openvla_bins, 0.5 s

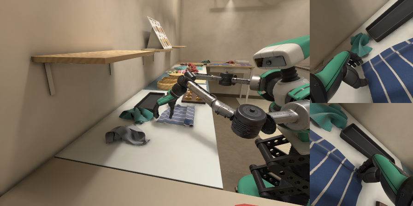R 118 11 1158, 0 94 33, -97 -9 25, 0, tips 15 40 125, 21 53 126, 4 49 126, -12 47 121, -27 49 109. L 50 69 924, 0 94 33, 97 8 -25, 53, tips 15 -13 124, 21 -81 125, 4 -81 125, -13 -82 121, -28 -84 109. Base. Camera 406, 0 -94 -33

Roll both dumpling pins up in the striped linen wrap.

128 128 128 128 128 128 0 128 128 128 128 128 128 128 128 128 128 128 128 128 128 128 129 140 133 128 128 128 142 128 128 128 128 128 128 128 128 128 128 128 128 128 128 128 128 128 128
